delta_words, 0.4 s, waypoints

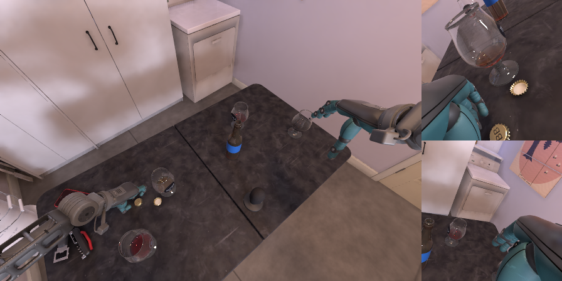R 287 351 263, -12 99 11, -2 -11 99, 96, tips 15 -12 123, 21 106 124, 4 106 125, -13 107 122. L -297 706 193, 0 100 0, -61 0 -80, 28, tips 16 -17 106, 16 -77 107, 6 -43 74, -10 -40 66. Base. Camera 723, 0 82 57, 100 0 0

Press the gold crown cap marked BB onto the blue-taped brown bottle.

R right 0 L right 1 down 8 away 1 tipaway 0t500501500i500501500m500500500r500500500 B500500500
